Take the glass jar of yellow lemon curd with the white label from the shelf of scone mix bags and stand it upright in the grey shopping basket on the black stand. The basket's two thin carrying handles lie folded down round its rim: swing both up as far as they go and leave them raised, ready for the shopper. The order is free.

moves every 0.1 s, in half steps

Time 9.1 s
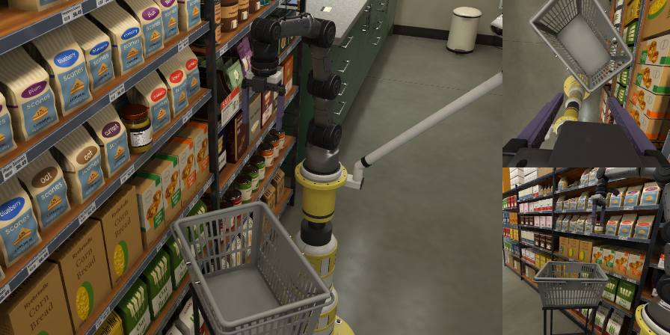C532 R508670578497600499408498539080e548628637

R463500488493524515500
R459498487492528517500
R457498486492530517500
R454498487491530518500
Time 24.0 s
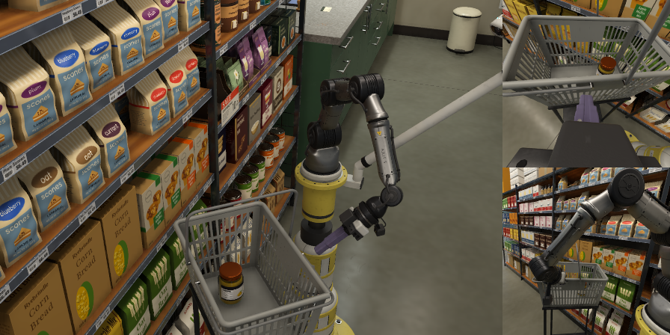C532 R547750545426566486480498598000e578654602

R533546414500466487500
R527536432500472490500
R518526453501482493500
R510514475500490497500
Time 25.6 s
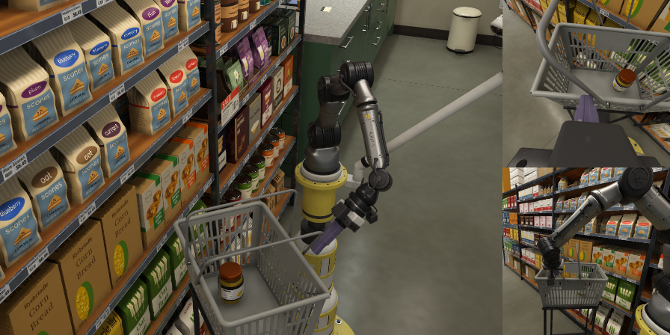C532 R542738538435571473462500593000e572647607

R473468563
R477482554
R483492540
R490500522
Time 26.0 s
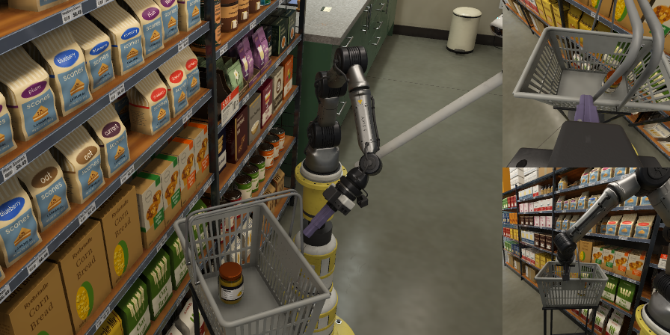C532 R538735549435571473462500592000e569640617

hold
hold
R514496508
R533490516500502500540
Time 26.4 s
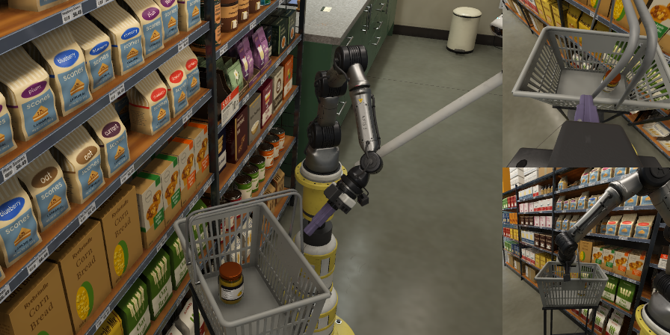C532 R540734550435571473462500593000e569640618

R551478523500500500540
R560466525500500500540
R555454521500500500540
R546448519500500500540
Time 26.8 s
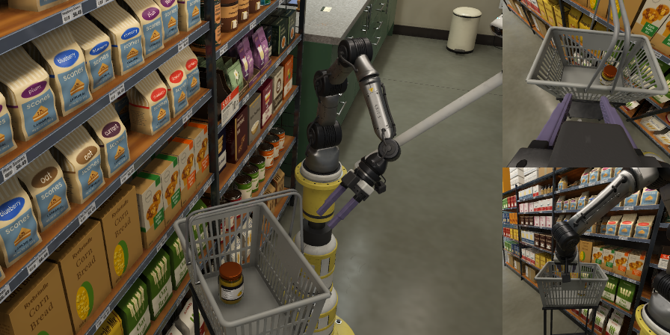C532 R552726555435571473462500593057e572637624

R534454515500500500531
R524470509
R510484503
hold
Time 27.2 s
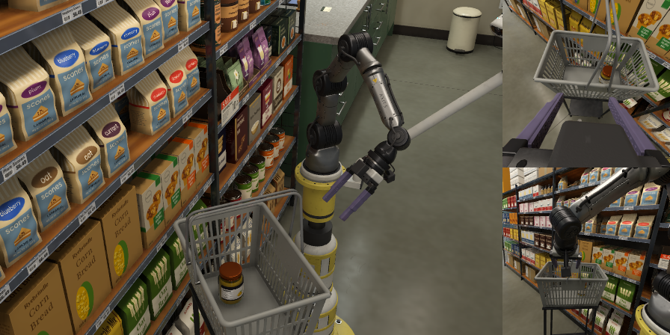C532 R556720557434571473462500593080e573634629

R500500500
hold
hold
hold
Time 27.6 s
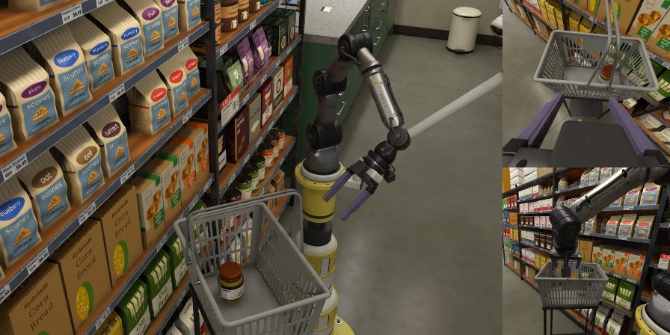C532 R556720557434571473462500593080e573634629

hold
hold
hold
hold
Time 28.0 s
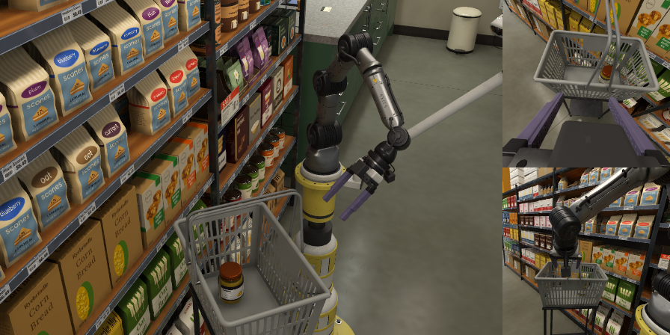C532 R556720557434571473462500593080e573634629

done
